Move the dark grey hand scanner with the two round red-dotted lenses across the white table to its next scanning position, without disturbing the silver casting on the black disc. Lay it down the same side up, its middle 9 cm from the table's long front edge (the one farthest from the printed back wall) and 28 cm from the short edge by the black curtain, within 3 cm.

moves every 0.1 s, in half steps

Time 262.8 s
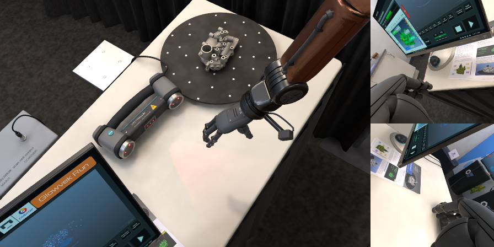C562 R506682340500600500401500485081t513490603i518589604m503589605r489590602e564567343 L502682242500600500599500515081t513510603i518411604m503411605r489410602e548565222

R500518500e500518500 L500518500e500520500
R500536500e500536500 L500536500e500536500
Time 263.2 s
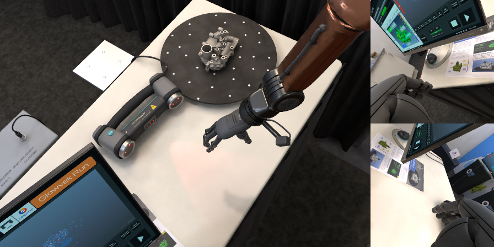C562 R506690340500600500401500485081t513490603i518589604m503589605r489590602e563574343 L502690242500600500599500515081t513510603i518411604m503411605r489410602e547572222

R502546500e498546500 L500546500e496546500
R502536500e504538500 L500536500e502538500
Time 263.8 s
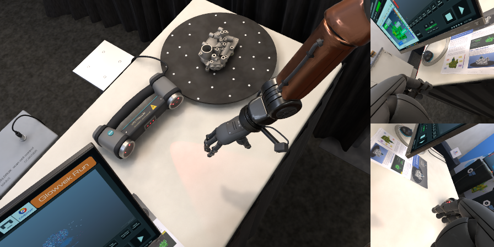C562 R507697340500600500401500485081t513490603i518589604m503589605r489590602e564582343 L503696242500600500599500515081t513510603i518411604m503411605r489410602e548580222

hold
R496500502500502500500t500501500i500499500m500499500r500499500
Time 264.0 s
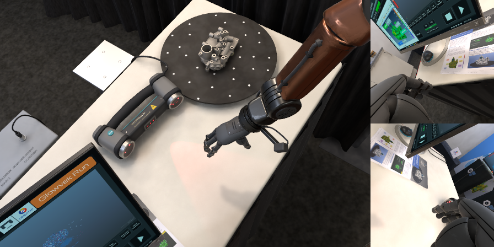C562 R506697340500600500401500485081t513490603i518589604m503589605r489590602e564582343 L502696242500600500599500515081t513510603i518411604m503411605r489410602e548580222

R482500516498508502500t500511501i500488501m500488500r500488500
R463500530495516507500i500486501 L500500498
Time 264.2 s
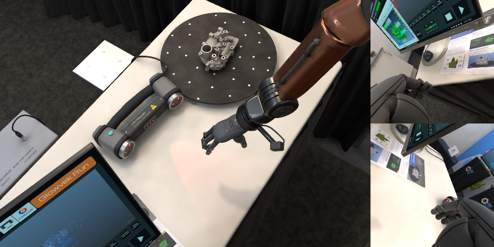C562 R504697342499600499401499489074t513496604i518581605m503583605r489583602e564583344 L503696242500600500599500515081t513510603i518411604m503411605r489410602e548580222

R447500544493524509500t500507501i500492501m500488500r500489500
R437502551491528511500t500505500i500496500m500495500
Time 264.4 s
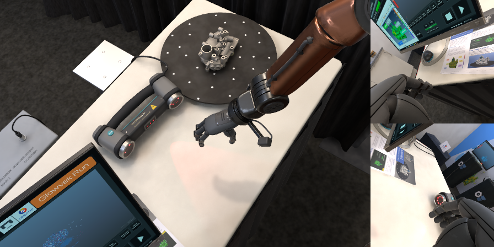C562 R497697348495600496400495499064t513500605i518577606m503576605r490577602e563585345 L502697242500600500599500515081t513510603i518411604m503411605r489410602e548580222

R434502554491530511500t500505500m500499500r500497500
R434502554491530511500t501520500i500490500m500497500
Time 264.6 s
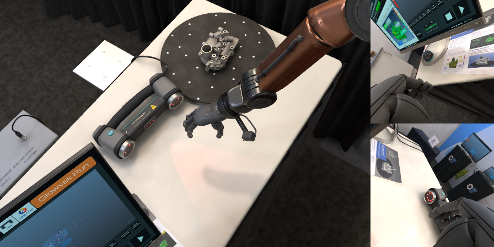C562 R492697352492599494401492508061t513502605i518575606m503576605r490576602e561589347 L502697242500600500599500515081t513510603i518411604m503411605r489410602e548580222

R431504552491532511500t500506500i500498500r500499500
R431508550491532513500t501518498i500490499m500493499
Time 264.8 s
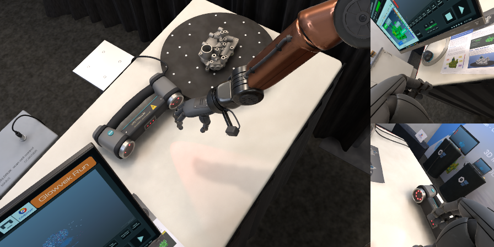C562 R482698359486599491403488523047t513512605i518570606m503573605r490575602e558593348 L502696242500600500599500515081t513510603i518411604m503411605r489410602e548580222

R433510552491530513500t499492500i500504500m500501500
R436512554491532511500m500502500
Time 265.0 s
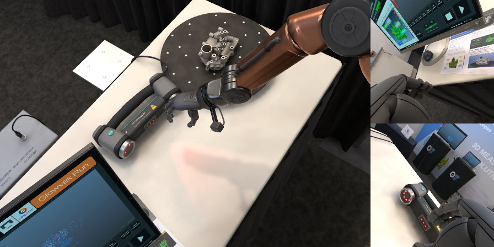C562 R475699365480597490407485534046t513513605i518570606m503572605r490575602e555598348 L502697242500600500599500515081t513510603i518411604m503411605r489410602e548580222

R432512554491532511500
R429512552493530511500
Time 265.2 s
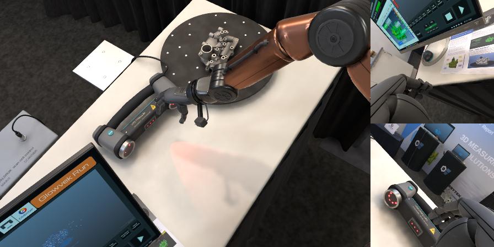C562 R467701370475596489413483546056t512506605i518574606m503574605r490575602e551604348 L502697242500600500599500515081t513510603i518411604m503411605r489410602e548580222

R435514550493530511500
R443514545493528511500
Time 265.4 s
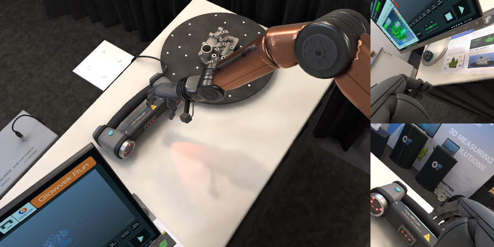C562 R460702375470595489419481555057t512505605i518574606m503574605r490575602e547609347 L502697242500600500599500515081t513510603i518411604m503411605r489410602e548580222

R452514538495524509500
R461512531495518507500
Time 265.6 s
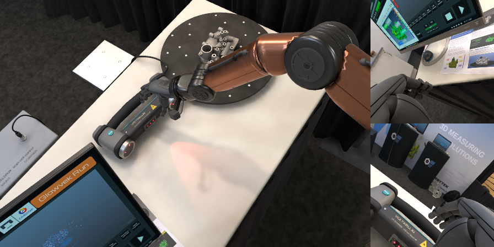C562 R455704379467594489424480562057t512505605i518574606m503574605r490575602e543615345 L502697242500600500599500515081t513510603i518411604m503411605r489410602e548580222

R478506519496510504500
hold
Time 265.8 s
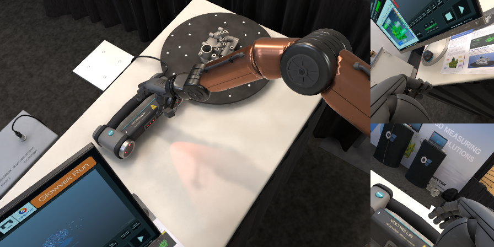C562 R453704381465593489426480565057t512505605i518574606m503574605r490575602e542619345 L502697242500600500599500515081t513510603i518411604m503411605r489410602e548580222

hold
hold
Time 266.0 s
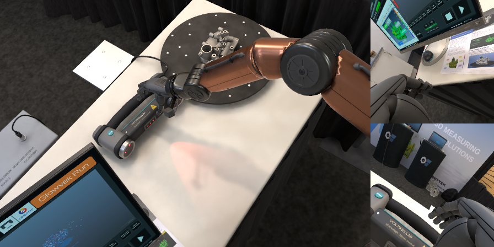C562 R453704381465593489426480565057t512505605i518574606m503574605r490575602e542619345 L502697242500600500599500515081t513510603i518411604m503411605r489410602e548580222

R496522504
R491544507
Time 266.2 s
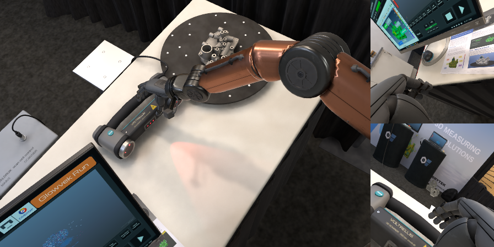C562 R453708381465593489426480565057t512505605i518574606m503574605r490575602e542621345 L502697242500600500599500515081t513510603i518411604m503411605r489410602e548580222

R487556506
R482554502
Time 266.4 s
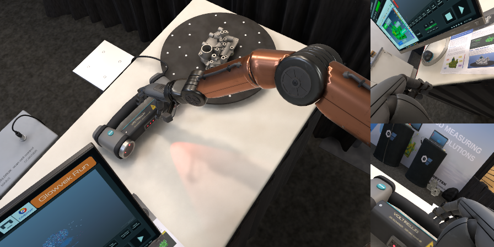C562 R451714382465593489426480565057t512505605i518574606m503574605r490575602e541628345 L502697242500600500599500515081t513510603i518411604m503411605r489410602e548580222

R482550498
R483542496
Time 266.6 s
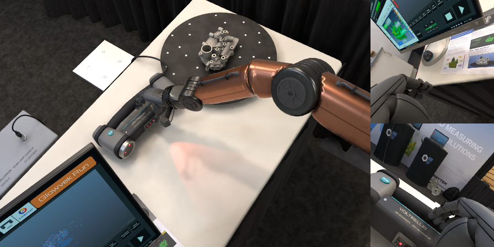C562 R449719382465593489426480565057t512505605i518574606m503574605r490575602e541636344 L502697242500600500599500515081t513510603i518411604m503411605r489410602e548580222

R487532495
R492524497
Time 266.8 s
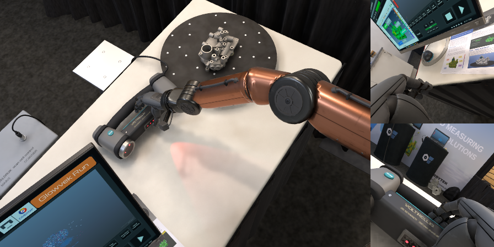C562 R447722381465593489426480565057t512505605i518574606m503574605r490575602e540642343 L502697242500600500599500515081t513510603i518411604m503411605r489410602e548580222

R494512501
hold
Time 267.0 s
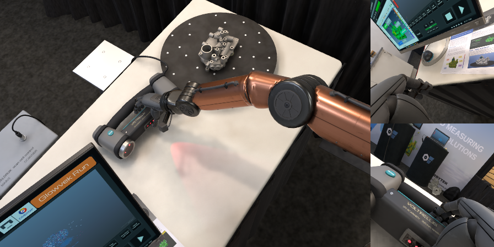C562 R447723381465593489426480565057t512505605i518574606m503574605r490575602e540645342 L502697242500600500599500515081t513510603i518411604m503411605r489410602e548580222

hold
hold
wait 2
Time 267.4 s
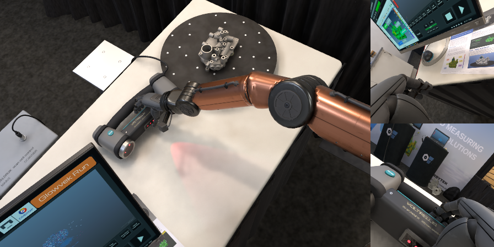C562 R447723381465593489426480565057t512505605i518574606m503574605r490575602e540645342 L502697242500600500599500515081t513510603i518411604m503411605r489410602e548580222

R502496498
hold
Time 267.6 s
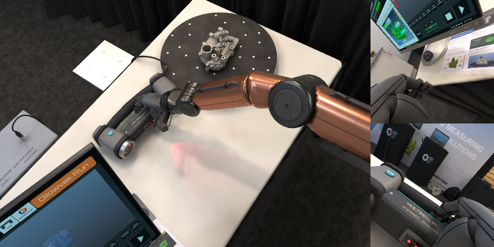C562 R447723381465593489426480565057t512505605i518574606m503574605r490575602e540644342 L502697242500600500599500515081t513510603i518411604m503411605r489410602e548580222

R500498500
hold
